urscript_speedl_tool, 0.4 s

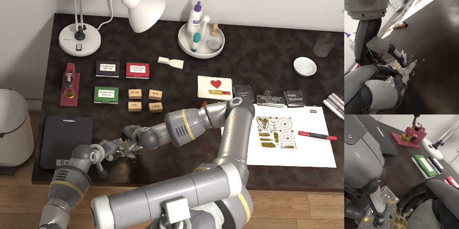R 35 1588 943, -5 100 0, -49 -3 87, 44, tips 12 7 104, 18 63 105, 3 65 105, -10 58 102, -23 61 92. L -18 1600 881, 10 99 11, -65 15 -74, 0, tips 27 -66 79, 24 -92 101, 4 -34 54, -8 -32 50, -18 -32 46. Camera 2360, 10 82 56, 99 -12 0

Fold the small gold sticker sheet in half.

speedl(in_tool([0.001, 0.009, -0.037, 0.04, 0.01, -0.27]), a=5) # right
rq_move(133) # right
set_thumb([-0.001, 0.007, 0.000]) # right
set_index([0.000, 0.003, 0.000]) # right
set_middle([0.000, 0.000, 0.000]) # right
set_ring([0.000, 0.012, 0.000]) # right
set_little([0.000, 0.011, 0.000]) # right
speedl(in_tool([0.000, -0.001, 0.004, 0.00, 0.00, 0.00]), a=5) # left
rq_move(255) # left
set_thumb([0.000, 0.000, 0.000]) # left
set_index([0.000, 0.000, 0.000]) # left
set_middle([0.000, 0.000, 0.000]) # left
set_ring([0.000, 0.000, 0.000]) # left
set_little([0.000, 0.000, 0.000]) # left
